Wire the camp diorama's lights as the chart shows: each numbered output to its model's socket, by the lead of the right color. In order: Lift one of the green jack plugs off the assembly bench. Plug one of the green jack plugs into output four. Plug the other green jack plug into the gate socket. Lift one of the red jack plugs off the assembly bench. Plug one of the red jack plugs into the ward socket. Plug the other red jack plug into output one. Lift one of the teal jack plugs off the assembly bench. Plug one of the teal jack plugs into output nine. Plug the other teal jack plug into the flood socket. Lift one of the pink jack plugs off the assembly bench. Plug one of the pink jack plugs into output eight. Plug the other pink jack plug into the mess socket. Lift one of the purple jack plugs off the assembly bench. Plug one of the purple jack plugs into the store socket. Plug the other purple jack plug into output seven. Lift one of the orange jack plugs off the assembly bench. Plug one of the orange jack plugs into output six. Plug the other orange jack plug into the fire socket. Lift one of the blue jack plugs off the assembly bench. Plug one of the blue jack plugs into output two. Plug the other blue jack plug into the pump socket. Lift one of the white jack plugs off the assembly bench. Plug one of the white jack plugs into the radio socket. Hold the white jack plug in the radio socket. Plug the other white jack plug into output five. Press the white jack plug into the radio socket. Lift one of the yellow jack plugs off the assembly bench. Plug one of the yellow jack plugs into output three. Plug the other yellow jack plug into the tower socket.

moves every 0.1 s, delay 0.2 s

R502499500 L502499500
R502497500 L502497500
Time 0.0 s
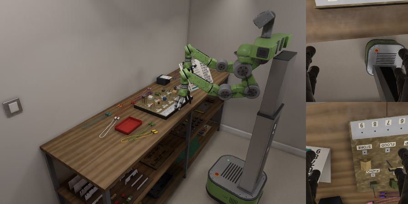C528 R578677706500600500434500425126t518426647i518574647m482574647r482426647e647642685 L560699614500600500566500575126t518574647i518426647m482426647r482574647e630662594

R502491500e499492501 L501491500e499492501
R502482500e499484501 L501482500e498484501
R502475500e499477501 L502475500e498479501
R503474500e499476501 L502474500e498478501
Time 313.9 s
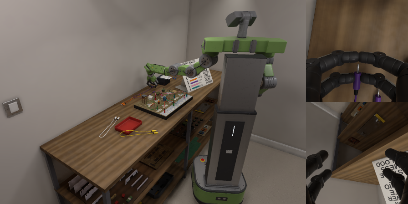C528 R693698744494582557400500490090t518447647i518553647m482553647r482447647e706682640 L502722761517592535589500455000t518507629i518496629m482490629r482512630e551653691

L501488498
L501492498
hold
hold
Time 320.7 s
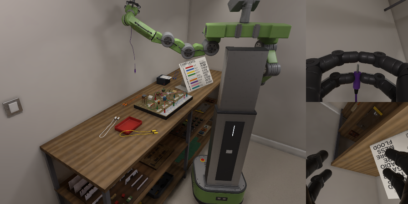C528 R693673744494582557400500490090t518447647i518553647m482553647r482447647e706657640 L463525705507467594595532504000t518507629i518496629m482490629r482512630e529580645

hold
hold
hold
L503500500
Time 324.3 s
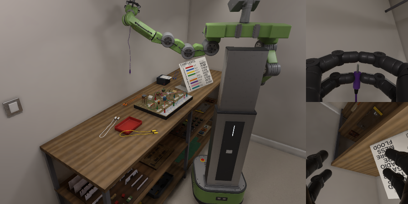C528 R693673744494582557400500490090t518447647i518553647m482553647r482447647e706657640 L464525705507466594595532505000t518507629i518496629m482490629r482512630e529581646

hold
hold
hold
hold
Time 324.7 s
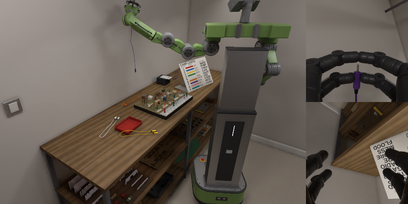C528 R693673744494582557400500490090t518447647i518553647m482553647r482447647e706657640 L464525705507466594595532505000t518507629i518496629m482490629r482512630e529581646

hold
hold
hold
hold
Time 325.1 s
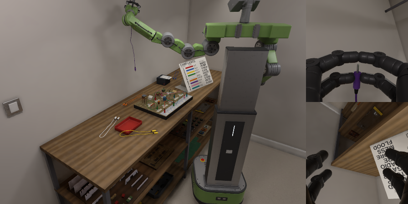C528 R693673744494582557400500490090t518447647i518553647m482553647r482447647e706657640 L464525705507466594595532505000t518507629i518496629m482490629r482512630e529581646

hold
hold
hold
hold
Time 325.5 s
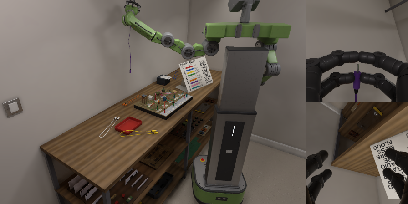C528 R693673744494582557400500490090t518447647i518553647m482553647r482447647e706657640 L464525705507466594595532505000t518507629i518496629m482490629r482512630e529581646

hold
hold
hold
hold
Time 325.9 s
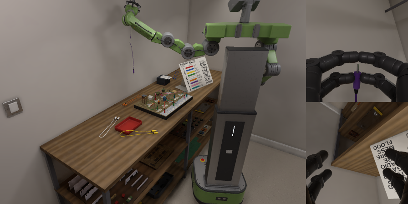C528 R693673744494582557400500490090t518447647i518553647m482553647r482447647e706657640 L464525705507466594595532505000t518507629i518496629m482490629r482512630e529581646

hold
hold
hold
hold
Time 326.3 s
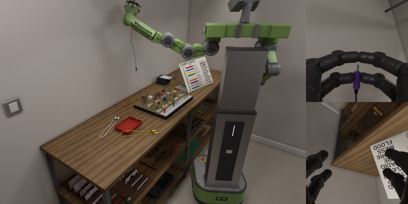C528 R693673744494582557400500490090t518447647i518553647m482553647r482447647e706657640 L464525705507466594595532505000t518507629i518496629m482490629r482512630e529581646

hold
hold
hold
hold
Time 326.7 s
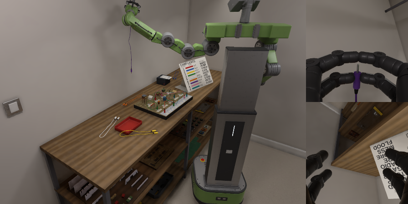C528 R693673744494582557400500490090t518447647i518553647m482553647r482447647e706657640 L464525705507466594595532505000t518507629i518496629m482490629r482512630e529581646

hold
hold
R486497506500499500500t500505500i500497500m500497500r500503500 L520489507501503502500
R470494512500498500500t500510500i500491500m500491500r500508500 L539479515501506504500
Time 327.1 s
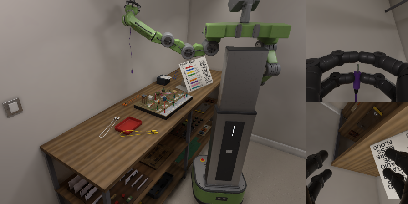C528 R693673744494582557400500490090t518447647i518553647m482553647r482447647e706657640 L464525705507466594595532505000t518507629i518496629m482490629r482512630e529581646

R463492515500498500500t500513500i500488500m500488500r500512500 L549477520501507505500
R462491514500498500500t500509500i500488500m500488500r500512500 L551482522501508504500
R463488512500498500500t500505500i500495500m500495500r500505500 L551487522500508504500
R466487509t500503500i500496500m500496500r500505500 L551492521500508504500
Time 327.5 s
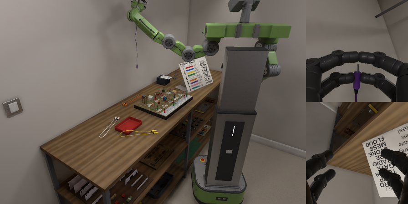C528 R680671749493582557401500488070t518458647i518544647m482544647r482456647e704656647 L479518711516465593593537498000t518507629i518496629m482490629r482512630e532584649

R479491504t500498500i500494500m500494500r500506500e493494510 L551495519501508504500e513512515
R493496500501499501500t500502500i500488499m500488499r500512499 L551497519501508504500
Ri500498500m500498500r500502500 L553499519500508504500
R502500498t500502500i500503500m500503500r500497500 L554502520500508504500
